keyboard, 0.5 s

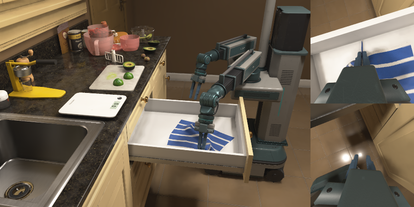R 213 773 1500, -27 91 -33, -77 0 64, 25. L 179 772 956, -17 90 -41, -92 0 38, 4. Camera 1420, -1 48 88, 100 3 0

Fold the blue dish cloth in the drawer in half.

L> a4 r4 s9 k2 j1
